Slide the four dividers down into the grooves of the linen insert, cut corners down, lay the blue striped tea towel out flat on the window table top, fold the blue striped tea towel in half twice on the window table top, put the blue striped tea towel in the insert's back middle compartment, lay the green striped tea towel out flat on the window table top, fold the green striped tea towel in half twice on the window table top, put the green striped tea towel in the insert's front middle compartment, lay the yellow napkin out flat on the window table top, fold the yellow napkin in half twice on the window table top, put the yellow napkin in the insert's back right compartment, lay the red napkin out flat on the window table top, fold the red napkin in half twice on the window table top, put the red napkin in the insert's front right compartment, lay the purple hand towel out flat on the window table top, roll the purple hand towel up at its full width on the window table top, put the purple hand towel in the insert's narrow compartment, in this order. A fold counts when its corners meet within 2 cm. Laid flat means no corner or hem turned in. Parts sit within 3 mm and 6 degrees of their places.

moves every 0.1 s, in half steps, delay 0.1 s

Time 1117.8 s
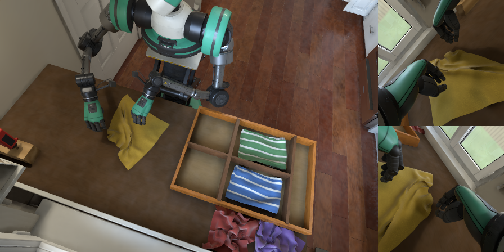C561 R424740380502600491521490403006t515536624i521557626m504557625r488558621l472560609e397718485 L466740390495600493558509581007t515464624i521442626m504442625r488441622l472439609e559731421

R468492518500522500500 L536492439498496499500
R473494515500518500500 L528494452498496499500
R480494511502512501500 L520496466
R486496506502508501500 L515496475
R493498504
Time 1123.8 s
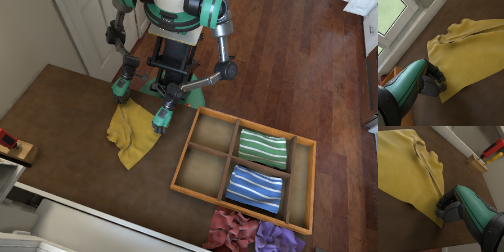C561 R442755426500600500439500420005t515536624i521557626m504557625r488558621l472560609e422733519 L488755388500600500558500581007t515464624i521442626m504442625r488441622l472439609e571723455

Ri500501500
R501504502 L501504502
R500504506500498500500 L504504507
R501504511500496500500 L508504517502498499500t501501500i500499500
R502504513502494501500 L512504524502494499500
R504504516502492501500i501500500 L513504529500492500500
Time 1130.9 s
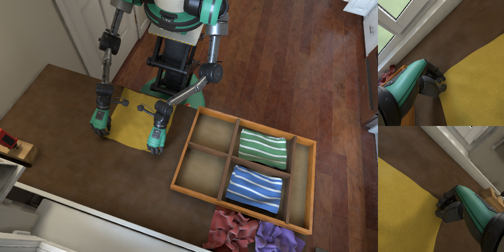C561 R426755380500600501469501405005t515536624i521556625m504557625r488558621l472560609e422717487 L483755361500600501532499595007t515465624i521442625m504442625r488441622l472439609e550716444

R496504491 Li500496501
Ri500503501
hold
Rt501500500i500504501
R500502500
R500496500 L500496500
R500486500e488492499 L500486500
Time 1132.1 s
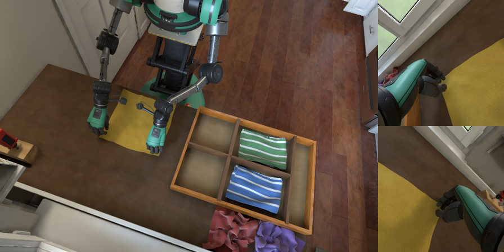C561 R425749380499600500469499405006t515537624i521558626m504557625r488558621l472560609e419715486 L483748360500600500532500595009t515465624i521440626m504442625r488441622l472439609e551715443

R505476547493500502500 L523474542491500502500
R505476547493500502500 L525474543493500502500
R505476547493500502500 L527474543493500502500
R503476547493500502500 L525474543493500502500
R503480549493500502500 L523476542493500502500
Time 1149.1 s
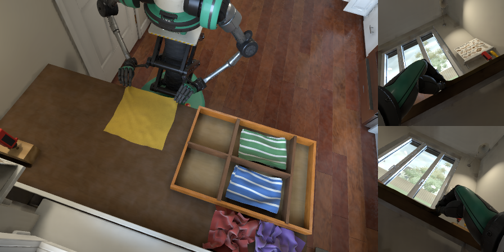C561 R444754451503521402500402479000t514544625i521551626m505550626r488547622l472549609e407719562 L508754430440521423514598516000t513459625i518448626m502451626r488453622l473451609e603719496

hold
hold
R500496500 L500494500502500501500
R501490498502500501500 L501488498
R499486498 L501486498502500499500
R499486498502500499500 L499488496502500499500
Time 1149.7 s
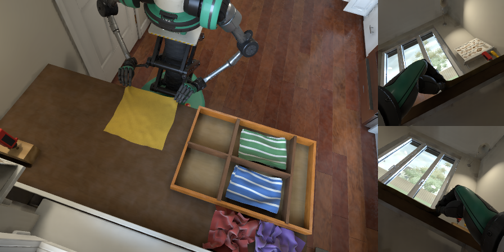C561 R444752451503521402501402479000t514544625i521551626m505550626r488547622l472549609e407718562 L509753430440521423514598517000t513459625i518448626m502451626r488453622l473451609e605718496

R499488498502500499500 L499488498504500499500
R501490498504500499500 L501488498
R500490500504500499500 L500488500502500499500
R500488500 L501488498504500499500
R501488498502500499500 L501488498
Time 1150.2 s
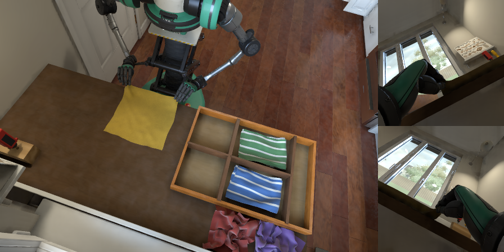C561 R444750450503524403500403476000t514544625i521551626m505550626r488547622l472549609e405716563 L509750430440524424515597519000t513459625i518448626m502451626r488453622l473451609e606716496

R501488498502500499500e502496509 L499488498502500499500
R499488498502500499500 L499486498502500499500
R501488498504500499500 L499486498504500499500e507494506
R499488498 L501486498e506494508
R499488498502500499500 L501488498502500499500
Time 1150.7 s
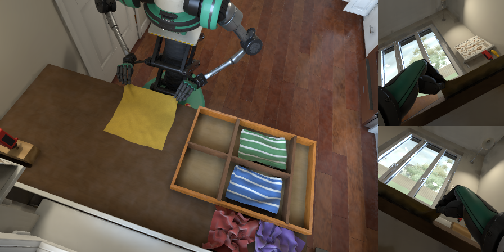C561 R444747450504527404499404473000t514544625i521551626m505550626r488547622l472549609e405715565 L508747429440527425515596522000t513459625i518448626m502451626r488453622l473451609e608714497

hold
R500496500 L500498500
hold
hold
hold
R499494496504502499500 L500492494504500499500
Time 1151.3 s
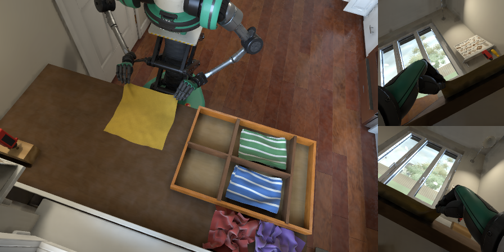C561 R444746449504528404498404472000t514544625i521551626m505550626r488547622l472549609e404714565 L508745429440528425516596523000t513459625i518448626m502451626r488453622l473451609e609714497

R497486489509502498500 L498484487509500498500
R495476480511500497500 L495476480511500497500
R493470475516500496500 L495472474516500496500
R492466471519500493500 L495464467519500493500
R490462468521500491500 L493460465521500491500
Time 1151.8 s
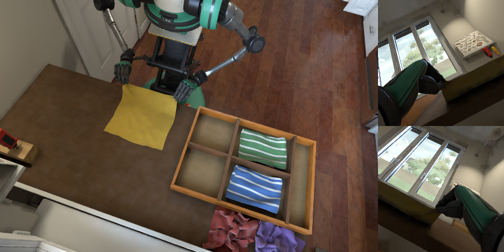C561 R443741445504537407495407463000t514544625i521551626m505551627r488547622l472549609e403712566 L507741424441537428518593533000t513459624i519448626m502451626r488453622l473451609e610711496

R489460464523502492500 L492462462523500492500
R488464461525502493500 L491464460525500493500
R489468459525500493500 L491468458525500493500
R489470459523500492500e498512479 L491470460525500493500
R489472457523500492500 L489472459525500493500
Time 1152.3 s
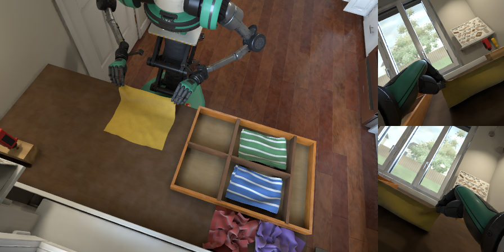C561 R440733435507555417489418444000t514544625i521552626m505551627r488547622l472549609e406714567 L505733414444556439525582552000t513459624i519448626m502451626r488453622l473451609e611711497

R488480455527500491500 L487476457525500493500
R488484455527500491500 L488484455526500491500
R487486457527500491500 L490486456526500491500
R487486457527500491500 L491486458527500491500
R487486457527500491500 L493486459527498491500
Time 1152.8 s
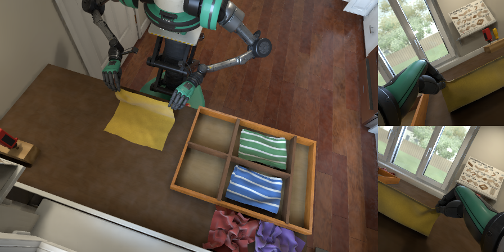C561 R438729424512572432483434427000t514544625i521552626m505551627r488547622l472549609e392709551 L502728403449572453530567568000t513459624i519447626m502451626r488453622l473451609e612704478

R487490459527500491500 L491490458527498491500
R486494461527500491500 L489494459527500491500
R484498460527502491500 L489498459527502491500
R484502460527500491500 L489502459527500491500
R486508461527500491500 L489510459527500491500
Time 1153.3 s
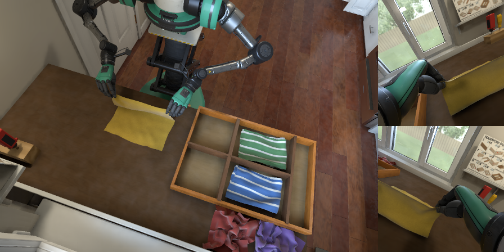C561 R434728414518585450478454414000t514544625i521552626m505551627r488547622l472549609e386704534 L499727393455585472535546582000t513459624i519447626m502451626r488453622l473451609e609698462

R485512458526500491500 L489514459527500491500
R487516459526500491500 L491516460526500491500
R487516459526500491500 L491514460525500493500
R487516459527502491500 L491514460525500493500
R487518459527502493500 L489516457527500491500
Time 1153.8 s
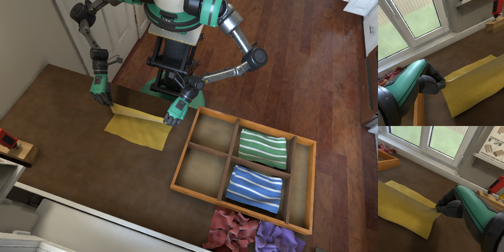C561 R431732404526592472476478406000t514544625i521552626m505551627r488547622l472549609e387703520 L497731383462592493538523590000t513459624i519447626m502451626r488453622l473451609e600698451

R487520459525500493500 L487522457527500491500
R487524459525500493500 L487526459526500491500
R489530459526502491500 L486532461526498491500
R488536461525502493500 L488534461525498493500
R489540466523500492500 L489538464523500492500
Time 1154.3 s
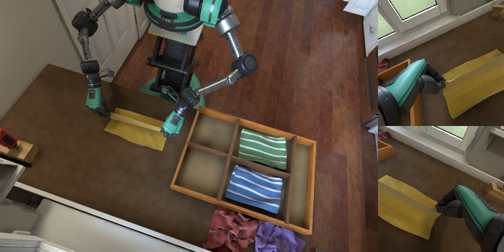C561 R429739395533594494475502403000t514544625i521552626m505551627r488547622l472549609e392703504 L493738373469594515538497592000t514458624i519447626m502451626r488453622l473451609e587700442

R490538468521500493500 L490540468521500493500
R491534473518500495500 L491534474516500494500
R491530479516500496500 L493528479514500496500
R494522486511502497500 L496520484510500494500
R497514489507502498500 L499514489507498496500
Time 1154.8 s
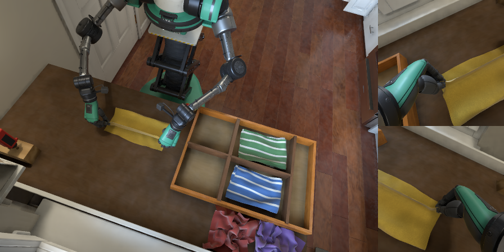C561 R426748388538592510476520405000t514545625i521552626m505551627r488547622l472549609e400702492 L491747367474591531538480590000t514458624i519447626m502451626r488453622l473451609e573700436

R497508495 L500508494
hold
hold
R500498500
hold
hold
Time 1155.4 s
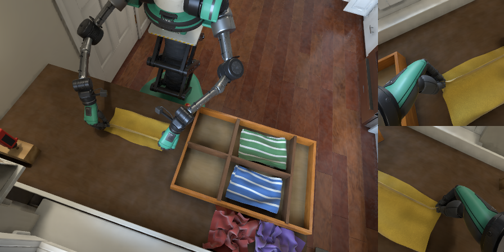C561 R426749387539591511476522406000t514545625i521552626m505551627r488547622l472549609e402702489 L491749366475591533538478590000t514458624i519447626m502451626r488453622l473451609e570700435

R499502498504500501500 L501502498502500499500
R497506495506498500500 L501506496507500498500
R496512491511498497500 L498510491509502496500
R497516489514500496500 L496514491512502495500
R497514489511500497500 L496512493511500497500
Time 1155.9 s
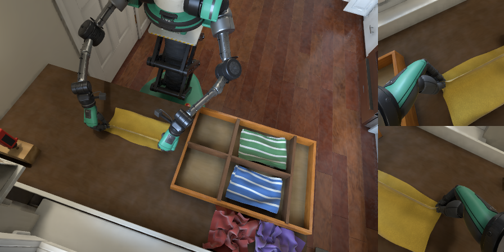C561 R426751386540590517477528407000t514545625i522552626m505551627r488547622l472549609e404701486 L491750365477590538538473588000t514458624i519447626m502451626r488453622l473451609e567700434

R498508491507500498500 L499508496507500498500
L501504498502500499500
R500500500502500501500
hold
hold
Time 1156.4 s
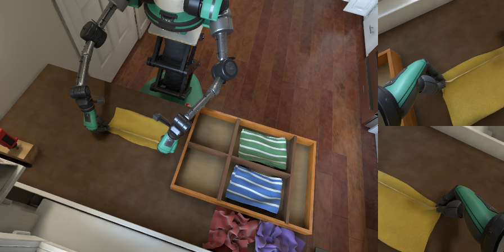C561 R425753385542588521477533408000t514545625i521552626m505551626r488547622l472549609e407699482 L491752364479588542537468587000t514458624i519447626m502451626r488453622l473451609e562699433

hold
Rt503521490i498486494m500495496r499504500l499504501 Lt504479491i501512495m503505497r500496500l499496501
Rt502501498i500503500m499507499r499512500l499510501 Lt502498497i502497499m501494499r499492501l498491501
Rt501485500i500511500m499513500r500516500l499516501 Lt501512500i502490499m501485499r500484501l499485501
Rt501482500i500514500m500512499r501511500l500514500 Lt500516500i501486500m501487499r501489500l500485500
Rt500483500i500513500m500510500r500509500l501508499 Lt500515502i501489500m501488500r501493499l501490499
Rt500493500i500505499m500505500l501505499 L500498500t500506501i500495500m501495500r500494499l501495499
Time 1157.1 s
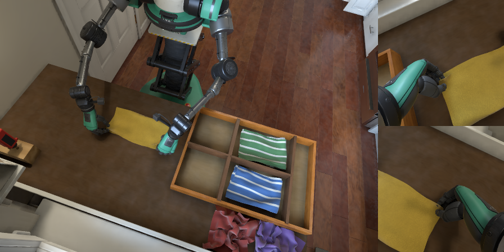C561 R425753385541588521477533408018t515530625i521564626m504563625r488563622l472566610e408699482 L491752364479588542537468587019t515470624i521435626m504437625r488438622l472434610e562699433

Rt500499500i500500499m500502500r500503500 Li500500499m500498500
Lt500499500i500501500
hold
hold
R501494498498500499500 L499494496
R499488496496500501500 L498488491498500499500
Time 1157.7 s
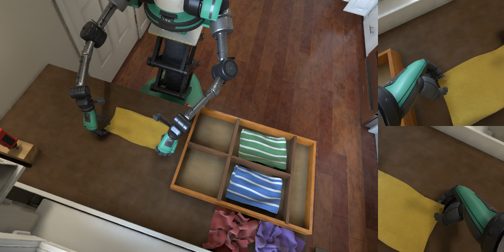C561 R425753385541588521477533408024t515527625i521566625m504566625r488567622l473569609e408699482 L491752364479588542537468587024t515473625i521434626m504434625r488433621l472431609e562699432

R497480497493500502500 L499480489494500500500
R494474498491500502500 L499476489491500502500
R492472498489500503500e477494514 L501472488491500504500
R492470498486500504500 L503472490488500505500e523492500
R492470498486500504500 L504472493486500504500
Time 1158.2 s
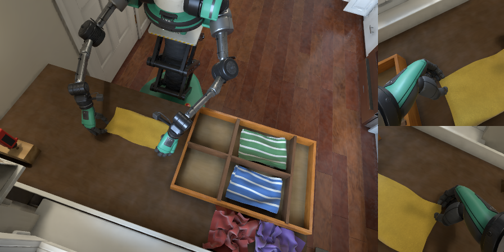C561 R424748383540590516476527407024t515527625i521566625m504566625r488567622l473569609e405699484 L490747361478590537537473589024t515473625i521434626m504434625r488433621l472431609e563697432

R492470500486500504500 L505470495486500504500
R492470498486500504500 L506470493486500504500
R492470498487500502500 L506472493486500504500
R492478498489500503500 L502476494488500505500
R494486498493500502500 L502482494
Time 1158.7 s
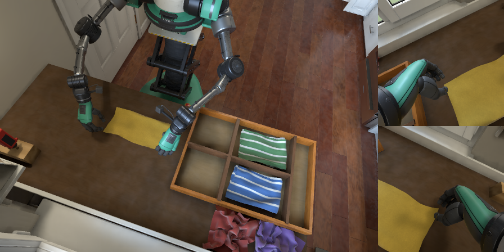C561 R422740382536593503475513404024t515527625i521566625m504566625r488567622l473569609e399698489 L492739358474593524538487591024t515473625i521434626m504434625r488433621l472431609e570696433

R498492499 L501490498498500501500
hold
hold
hold
R502502501499496504500t500506500i500495500m500495500r500495500l500495500 L501500504499494498500t500494500i500506500m500505500r500505500l500505500
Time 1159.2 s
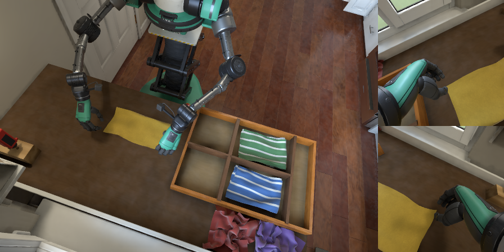C561 R421738382535594501475511404024t515527625i521566625m504566625r488567622l473569609e399698489 L492738358473594523538489592024t515473625i521434626m504434625r488433621l472431609e571696433

R502504499497492510500 L499500510497490495500
R504504499496488513500t500506500i500495500m500495500r500495500l500495500 L497502518496484493500t500494500i500506500m500505500r500505500l500505500
R505506497495486517500t500501500i500499500m500499500r500496500l500495500 L496504522497480489500t500497499i500502499m500501499r500504500l500504500
R507508496496482522500t500508498i500496499m500498500 L495506526496476486500t501490497i500506498m500503499r500503500
R507510496495480526500t500502500i500498500m500498500l500499500 L494506527496472484500t500498500i500501500m500501500
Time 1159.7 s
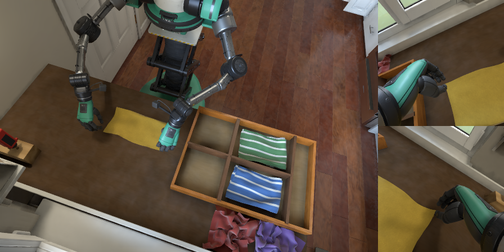C561 R422740381525597501484506402012t515534625i521561625m504561625r488560622l472562609e399698489 L491738361476596517525489596010t515465624i521441625m504439625r488440622l472438609e573697434

R507510496495480526500t500505498i500497499l500499500 L493506531494470484500t500493498i500504499m500502500
R509512496495480526500t501510496i500494498m500497498 L491504533494470484500t501489496i499506498m500503499
R509518496495480524500t500498501i500500501m500499500 L491506531494470484500t500504501i500498501m500501501
R508528500495480519500i500502501 L492506529494470484500m500500501
R505538504497484512500l500501500 L492506529494472484500
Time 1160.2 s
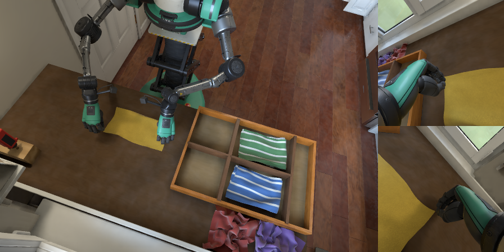C561 R423744380503600500501500400003t516540623i521557625m504558625r488559622l473560609e401698487 L490740368487599507497493600002t515460623i521444625m504442625r488441621l472439609e570698434

R504542507499488504500 L492504529496472484500i500499500
R502536507500490500500 L493504525496474486500e469500493
R503530505 L494504521497478489500
R503522505500496500500 L495504517498486491500
R501514502500496500500 L497502512498490493500
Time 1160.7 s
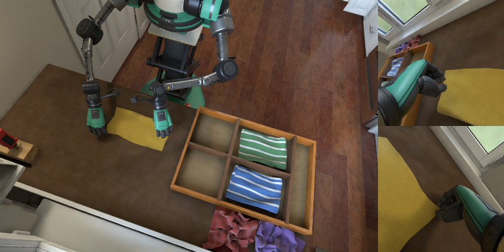C561 R424753381500600499511499401008t515536625i521558625m504558625r488559622l473561609e402701488 L489742375497600501474499597008t515465624i521442625m504442626r488441621l472439609e563699433

R499506502
L499500502501498498500
R502500501 L500500500
hold
hold
